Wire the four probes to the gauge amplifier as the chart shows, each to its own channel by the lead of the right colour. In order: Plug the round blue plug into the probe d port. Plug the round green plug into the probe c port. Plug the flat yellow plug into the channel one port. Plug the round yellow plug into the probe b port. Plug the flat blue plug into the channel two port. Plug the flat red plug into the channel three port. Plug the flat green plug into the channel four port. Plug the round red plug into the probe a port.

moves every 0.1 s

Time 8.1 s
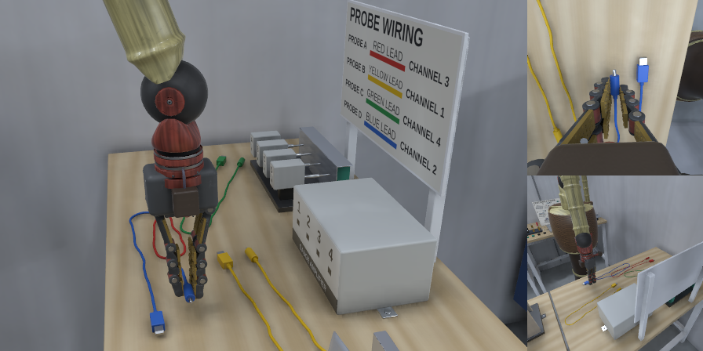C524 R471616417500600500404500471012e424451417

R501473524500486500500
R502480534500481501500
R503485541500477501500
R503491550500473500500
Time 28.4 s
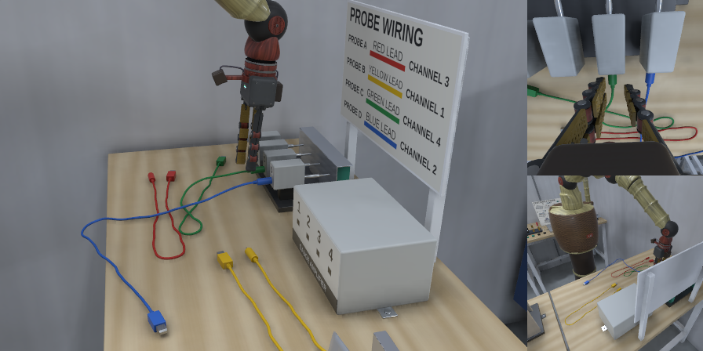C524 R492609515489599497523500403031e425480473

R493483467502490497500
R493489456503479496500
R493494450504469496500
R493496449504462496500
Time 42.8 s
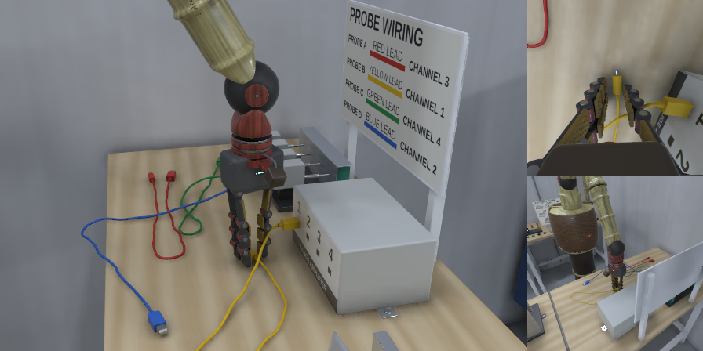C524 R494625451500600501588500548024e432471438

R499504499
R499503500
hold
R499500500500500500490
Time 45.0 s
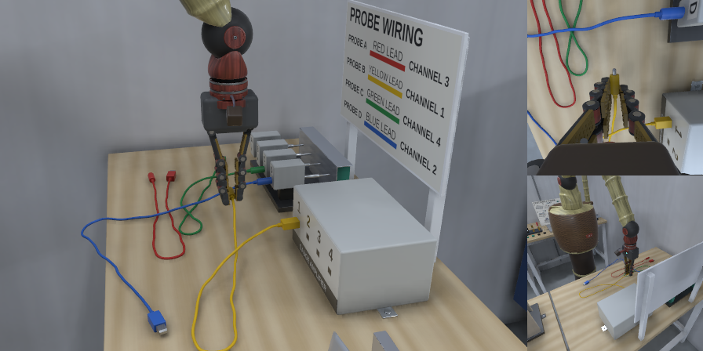C524 R484608477500600500599500512012e422456453

R488490552500545500500
R489495554501546500500
R489497554501545500500
R489499553501545500500
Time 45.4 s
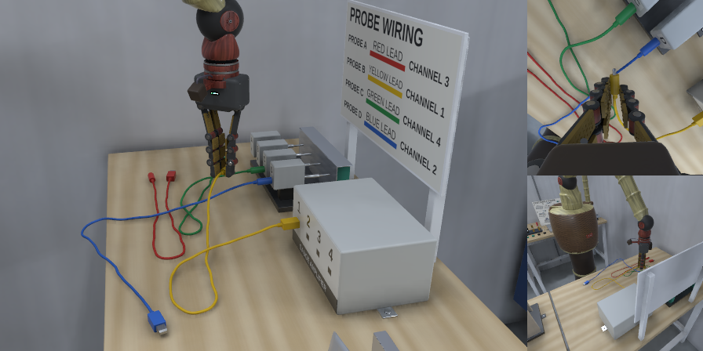C524 R480606499500600499586499450012e418457465

R490499552501545500500
R491501550501544500500
R494502547501541500500
R497507538501530500500
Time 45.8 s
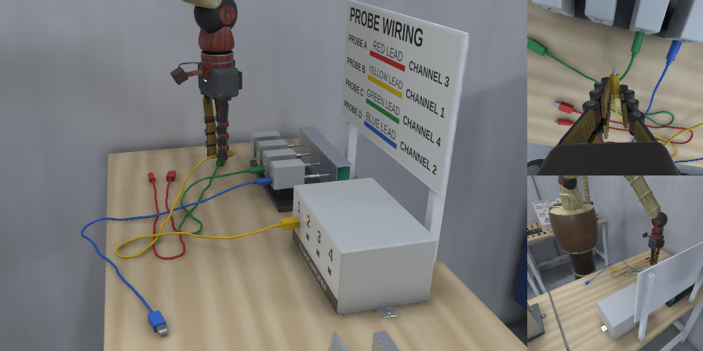C524 R477607521500600499540499408012e415464477

R503510528502519500500
R511513516502509500500
R518514508501504500500
R517510502
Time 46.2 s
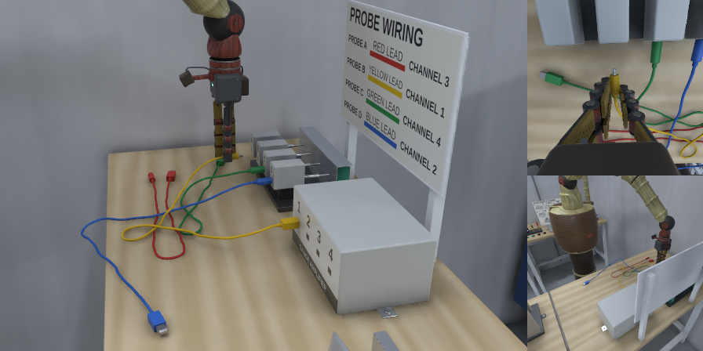C524 R481613530499600500523500403012e417475481

R513504501
R507498501
hold
hold
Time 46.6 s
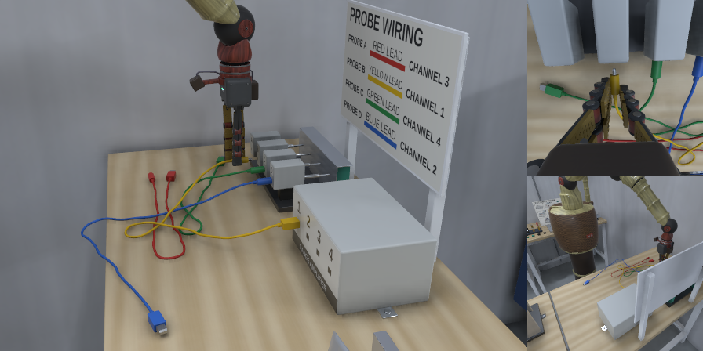C524 R485614531499600500523500403012e418478481

hold
hold
hold
R500498498
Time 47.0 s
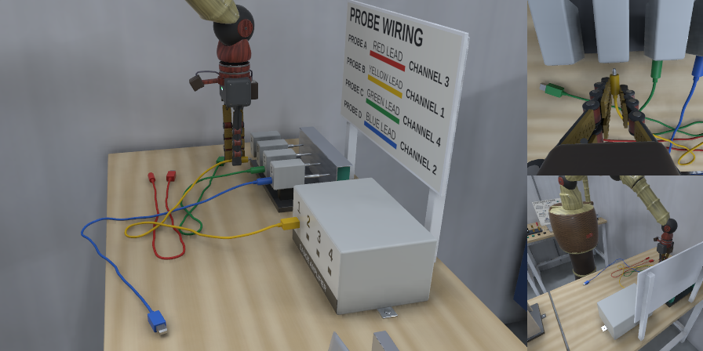C524 R485614531500600500523500403012e418478481

R500498497
hold
hold
hold
R500498499
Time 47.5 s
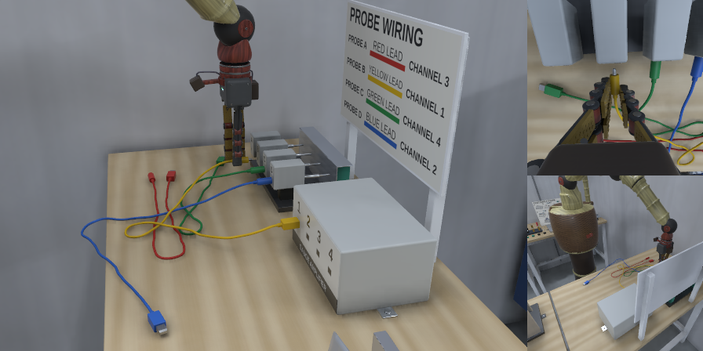C524 R485614530500600500523500403012e418478481

R502497500
R504497501
R504497500
R504498499
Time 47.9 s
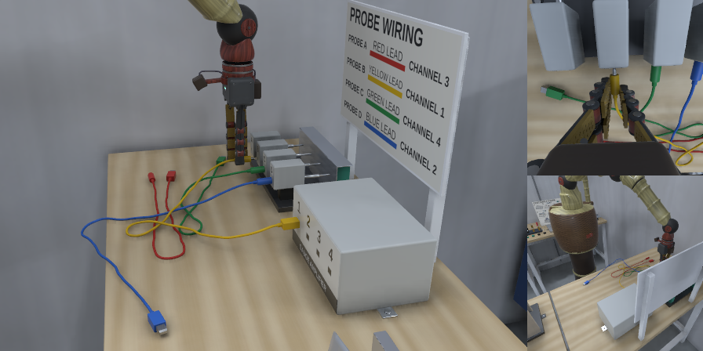C524 R486614531500600500523500403012e419480481

R504498500
R504498500
R503498500
R504498499
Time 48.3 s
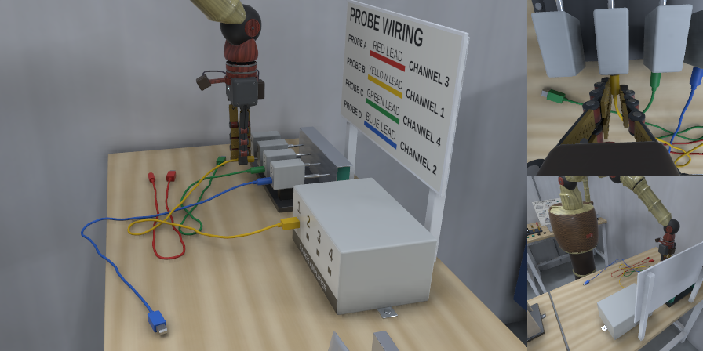C524 R488614532499600500523500403012e419481481

R505497500
R506497500
R507497500
R507497500
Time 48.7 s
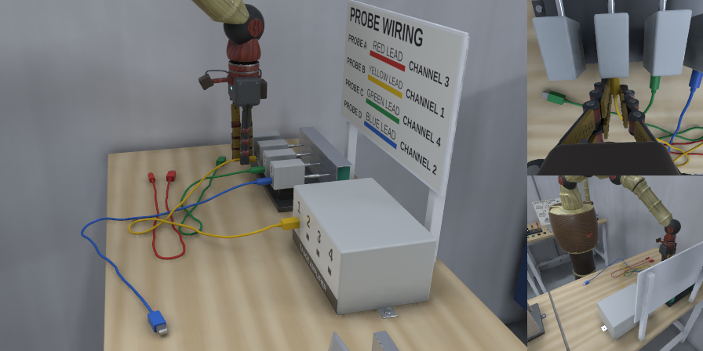C524 R489614532499600499523500403012e420484481

R508497501501500498500
R509496501
R511496501
R509495501
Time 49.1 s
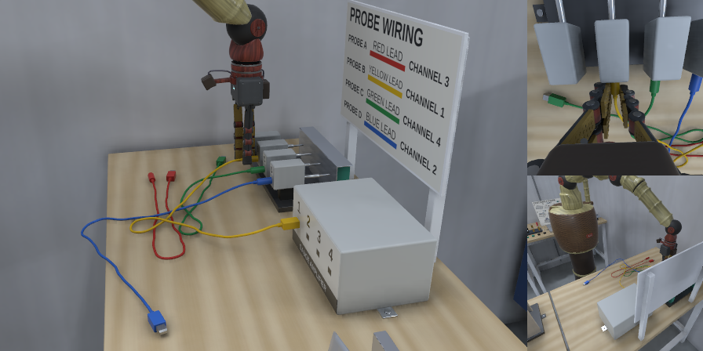C524 R490614532498600499523500403012e420485481

R510495501
R512494502
R513494502
R514494502
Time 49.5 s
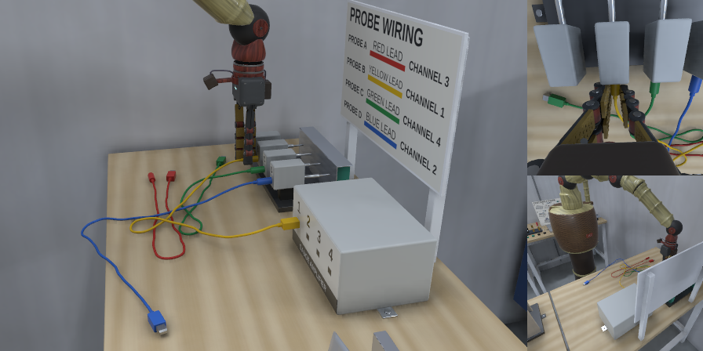C524 R491614532497600499523500403012e421488481

R500499499500500500500
hold
hold
hold
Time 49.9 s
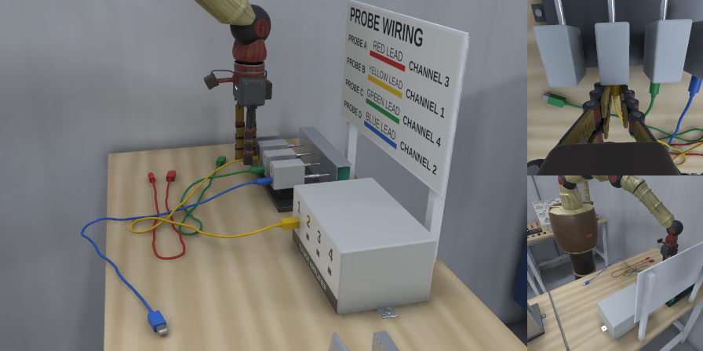C524 R491614532497600499523500403012e421487481

hold
hold
R499498498
R497498497501500499500
hold
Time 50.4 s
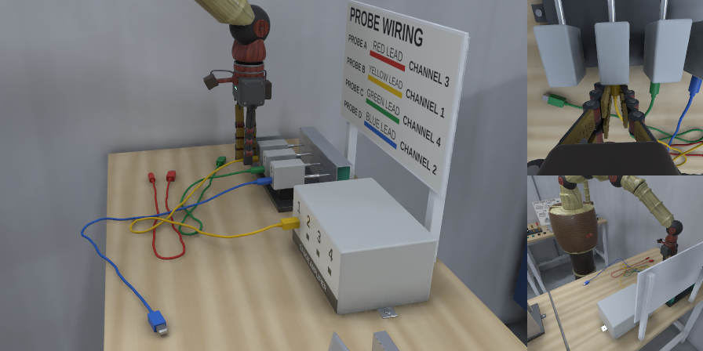C524 R491615532497600499523500403012e421486481

hold
R497498498499500500515
hold
hold
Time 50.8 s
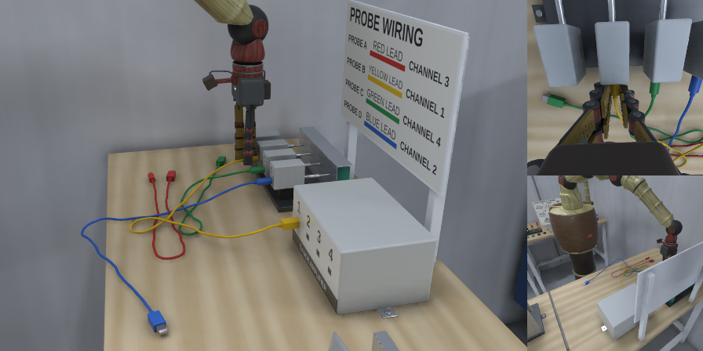C524 R491615532498600499523499403012e420485481

hold
hold
hold
R499497498
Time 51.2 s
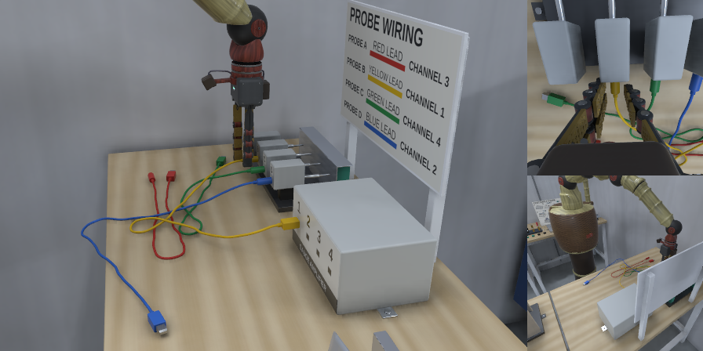C524 R490615532498600499523499403027e420485482

R498490498
R496481495501500500513
R493477487
R490479475500501500500
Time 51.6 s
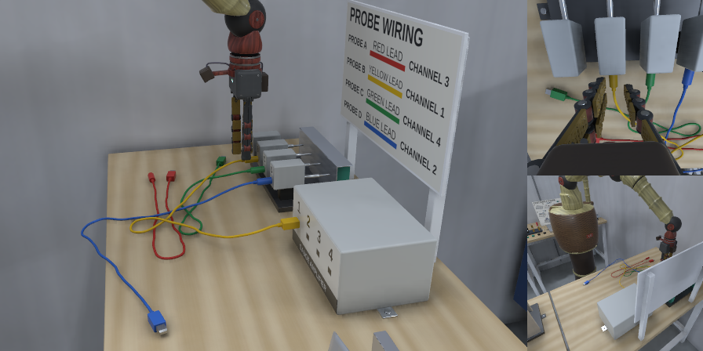C524 R489609530498600500523500403027e419477480

R488485460500505500500
R487489448500509500500
R486495440499515500500
R486497438499519500500
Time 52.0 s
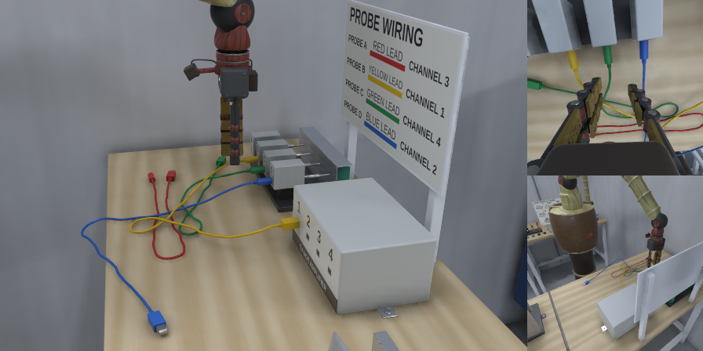C524 R483605511499600500511500401040e418462471

R485499437499522500500
R485498438499522500500
R485499438499522500500
R485499438499522500500
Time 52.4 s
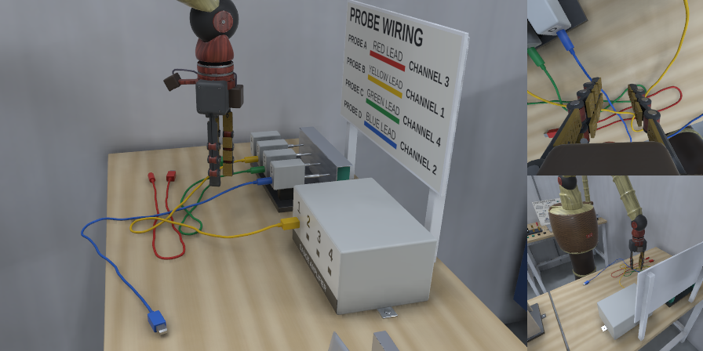C524 R478605488500600500483500401040e418452458

R485499438500522500500
R486499438500522500500
R486499437499522500500
R486499438499522500500
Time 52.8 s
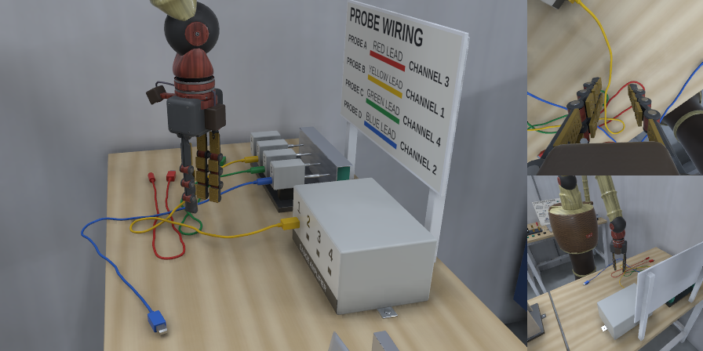C524 R471605459500600501449501414040e418446443

R485499438499522500500
R485499438499522501500
R485500439499522501500
R486502440499521500500
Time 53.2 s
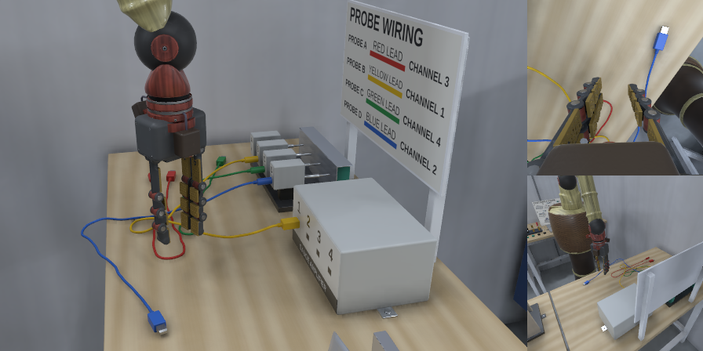C524 R465605433500600501424500435040e417442427

R487506446499517500500
R489510453499513500500
R491515465499508500500
R493518476
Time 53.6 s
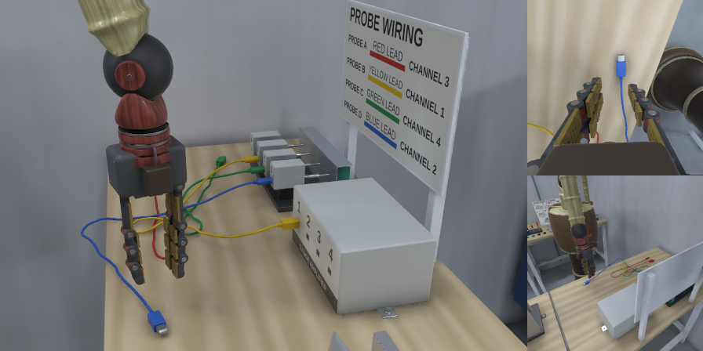C524 R460610413500600501413500451040e418444414

R495517486499501500500
R498511493
R498505497
hold
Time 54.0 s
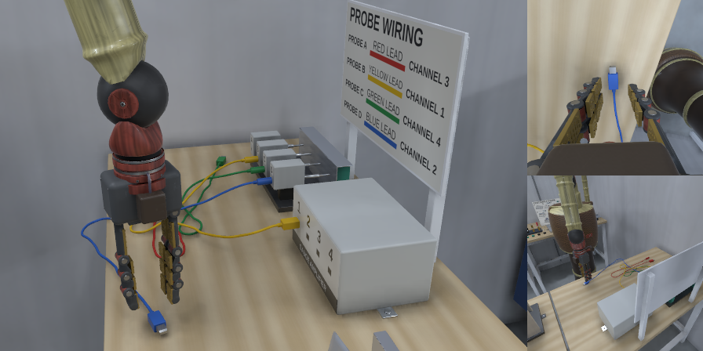C524 R459616409500600500412500452040e420449412

hold
hold
hold
hold
R499498502
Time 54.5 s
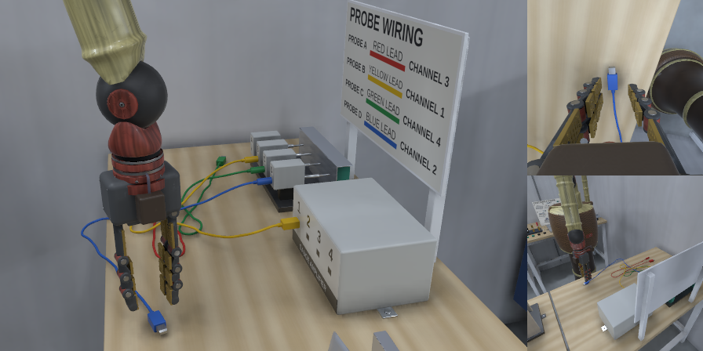C524 R459616409500600500412500452040e420449412

hold
R498498502
hold
hold
hold
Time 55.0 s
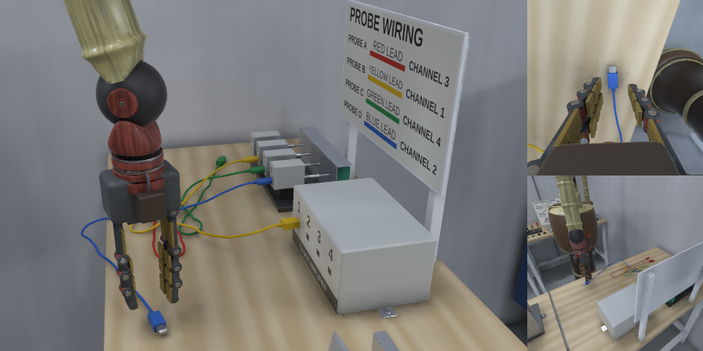C524 R459616410500600500412500452040e420448412

R499505503500500500491
R499511505
R498516505
R499516503
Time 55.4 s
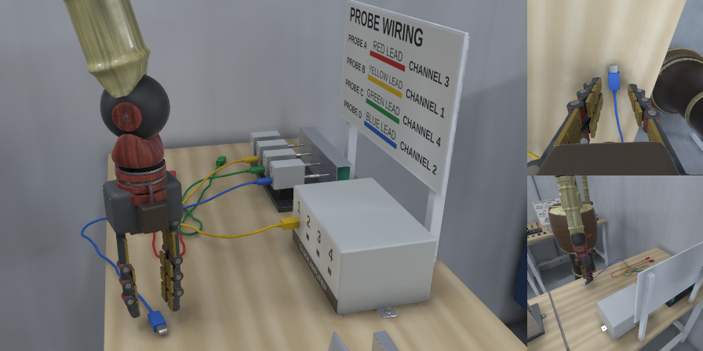C524 R459621411499600500412499452039e422452413

R499512501
R498508501500499500492
R498505500
R498504500
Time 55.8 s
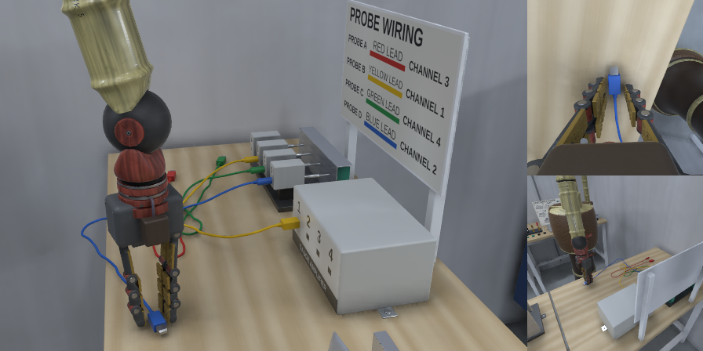C524 R459625411499600500413499451028e424456413

R499502500
hold
hold
R498499501500500499472
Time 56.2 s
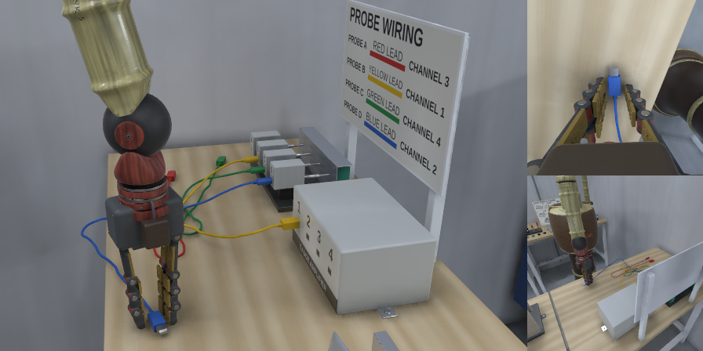C524 R459626411499600500413499451028e424457413

hold
hold
hold
hold
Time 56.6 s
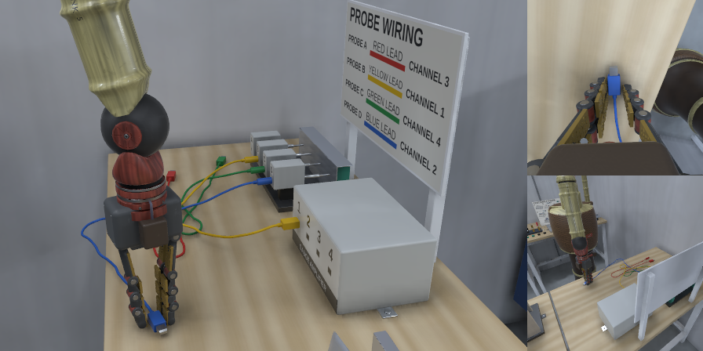C524 R458626411500600500413500451020e424457413

hold
hold
hold
hold
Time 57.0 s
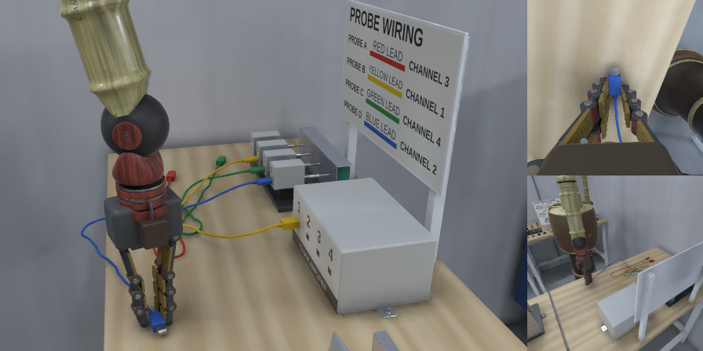C524 R458626411500600500413500451017e424457413

hold
R500489501
R501478502
R504468504500495500500
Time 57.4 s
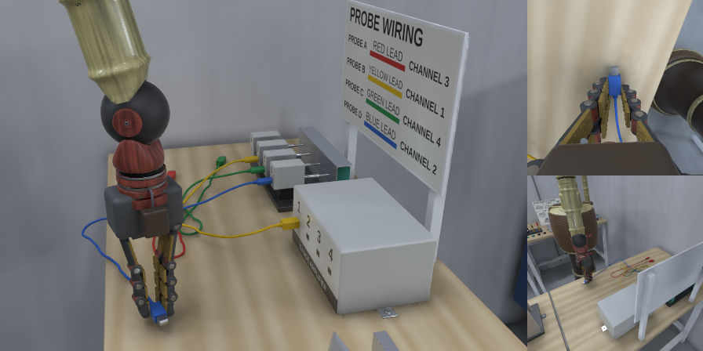C524 R459621412500600500413500451017e423454413

R506466507500489501500
R512468512500482501500
R518474517500476501500
R526480524500471500500
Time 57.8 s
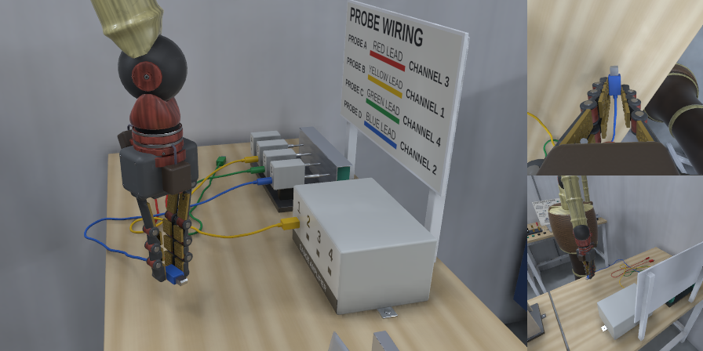C524 R465609417500600500431499428017e419445417

R532486529500467500500
R538491534500462500500
R541495537500459500500
R542499538501458500500
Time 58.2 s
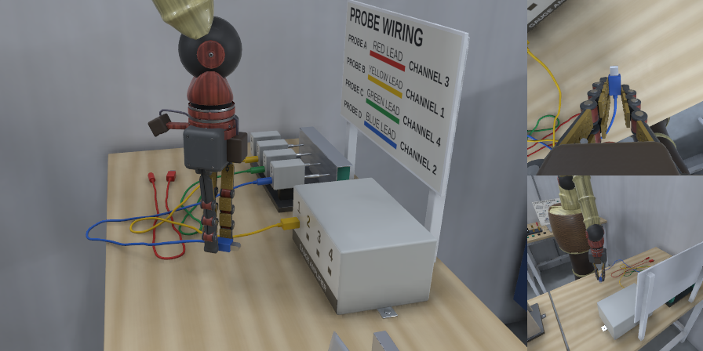C524 R482606432499600499480499402017e423448425

R540502536501460499500
R534505528501469499500
R528508521501478499500
R524513513501488499500
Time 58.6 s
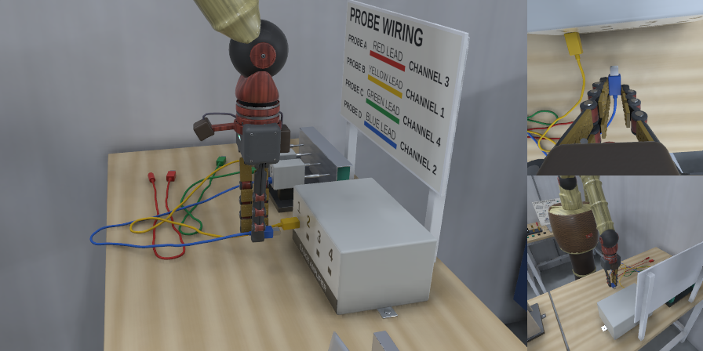C524 R497610443498600499521500402017e429458432

R521515508500495499500
R517510504
R513503503
hold
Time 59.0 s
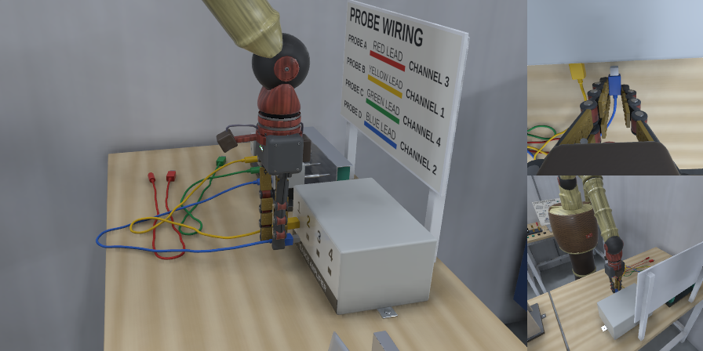C524 R504614444499600499523500403017e433467434

R500498500
R498498500500500499500
hold
hold
hold
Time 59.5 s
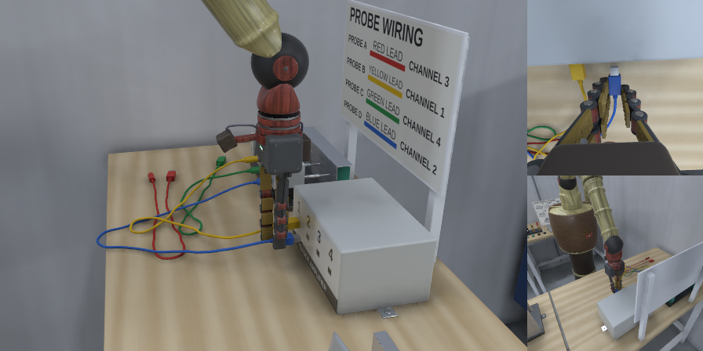C524 R504614444500600499523499403017e433467434

R501498501
R503498502
R504498502
R503499502
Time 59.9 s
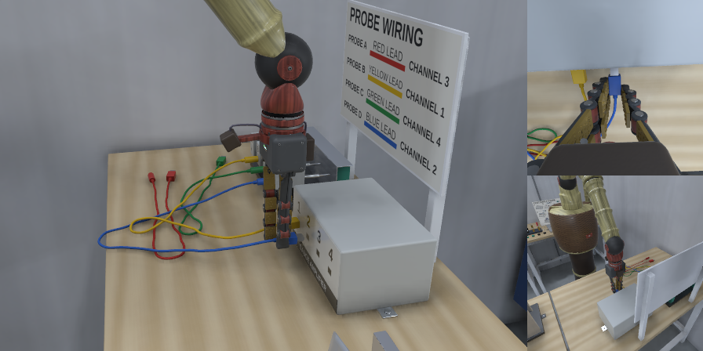C524 R506614445500600499523499403017e433468434

R503498502
R504498501
R504497501
R503498501
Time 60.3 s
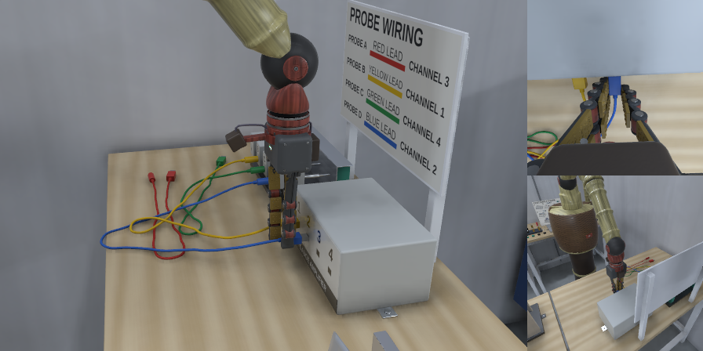C524 R508614445500600499523499403017e434469434

R503498502
R504498502
R505498502
R506497502
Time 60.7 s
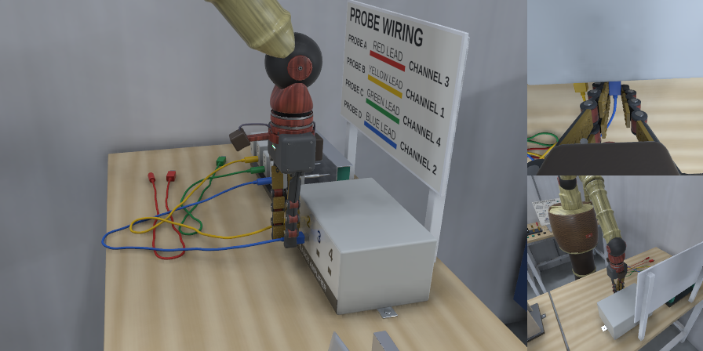C524 R509614446499600499523499403017e435471434

R506497502
R507497502
R508497502
R510497503
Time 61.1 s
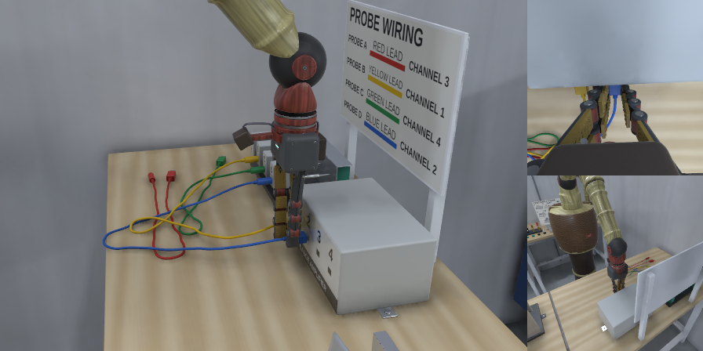C524 R509614446498600499523499403017e435472434

R511496503
R509496503
R510496503
R512495503
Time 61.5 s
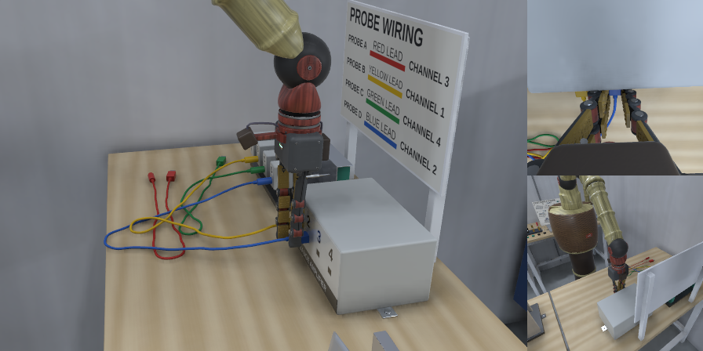C524 R510614446497600499523499403017e436474435

R514495504501500497500
R500499500500500500500
hold
hold
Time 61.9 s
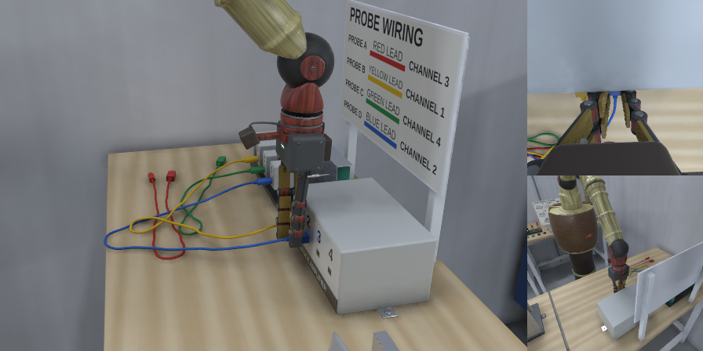C524 R511614446496600499523500403017e436474435

hold
hold
hold
R498499500
R497499500
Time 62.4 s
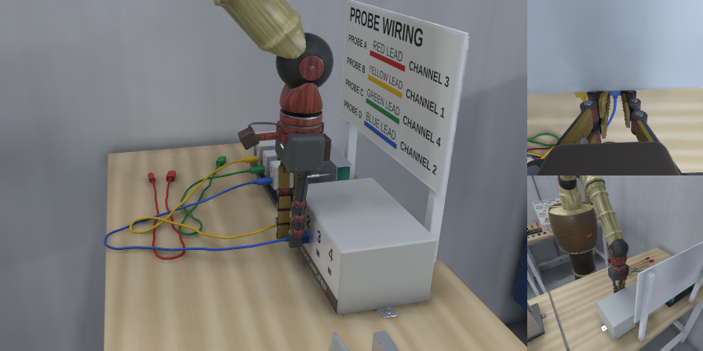C524 R511614446497600499523499403017e436473435

R496498500
hold
hold
R496498499500500500514
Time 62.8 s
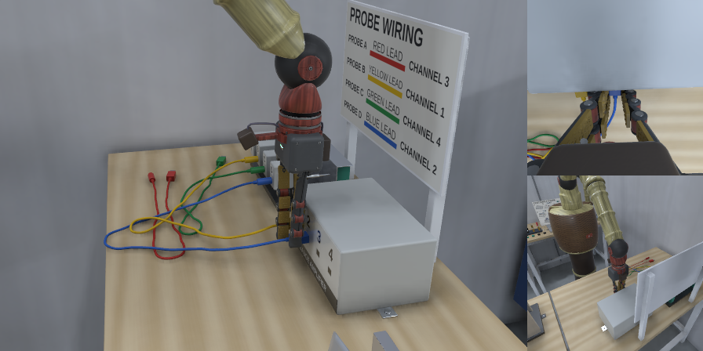C524 R511614446497600499523499403017e436473434

hold
hold
hold
R497498500
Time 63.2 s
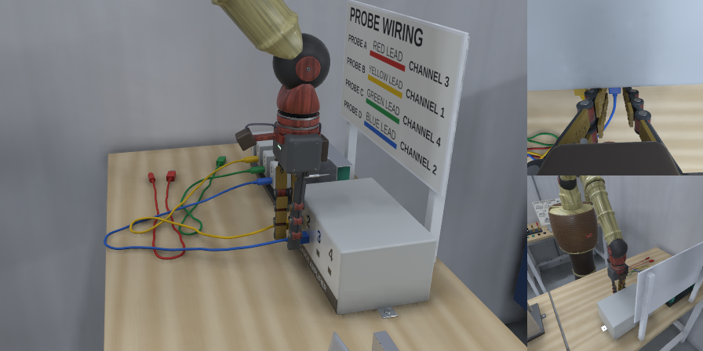C524 R510614446497600499523500403027e435472434

hold
hold
hold
R498494500
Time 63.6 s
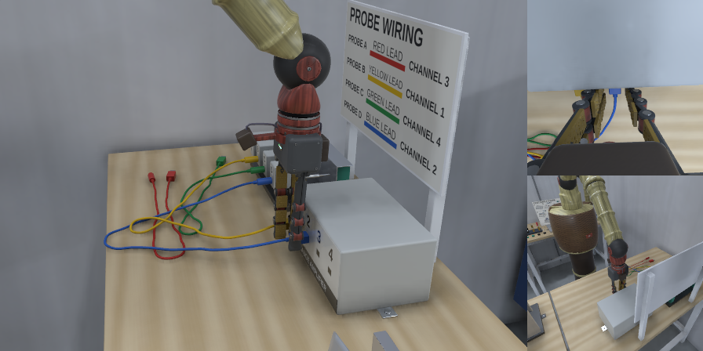C524 R510614446497600499523500403031e435473434

R496486500
R493480504500500499509
R487479511
R479482523500497500500
